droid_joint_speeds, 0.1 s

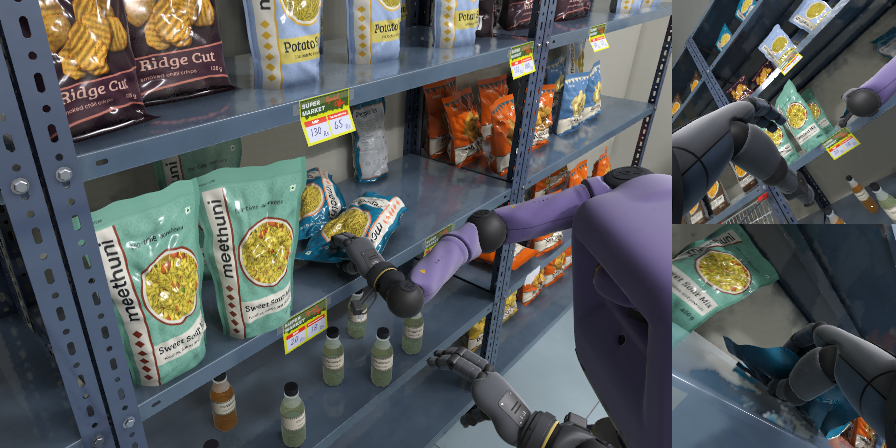R joints 87 3 -84 56 -23 -110 92, 728 -191 957, 48 -73 -48, 25 -41 88, 18, tips 17 22 106, 26 55 106, 7 55 106. L joints 52 71 -49 121 -57 -5 132, 565 219 974, 63 -56 -53, -42 33 -85, 83, tips 17 11 104, 26 -92 107, 7 -92 107. Torso joints 217. Camera 732 795 1547, 0 -89 -46, -100 0 -1

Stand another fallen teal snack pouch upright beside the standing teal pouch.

[-0.01, 0.02, 0.00, 0.02, 0.00, 0.00, 0.00, 0.89, -0.002, 0.012, 0.001, 0.000, -0.015, 0.000, 0.000, -0.015, 0.000, 0.00, 0.00, 0.00, 0.00, 0.00, 0.00, 0.00, 0.00, 0.000, 0.000, 0.000, 0.000, 0.000, 0.000, 0.000, 0.000, 0.000, 0.000]
